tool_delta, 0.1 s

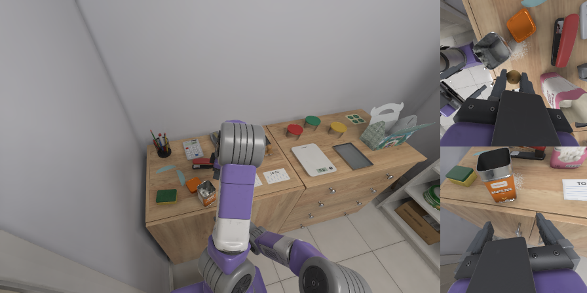R 26 812 358, -47 58 67, 82 0 58, 94. L -14 711 503, -19 98 -1, 18 5 98, 30. Camera 850, 0 73 69, 100 0 0

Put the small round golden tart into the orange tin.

R500500500 L506492497497497517496
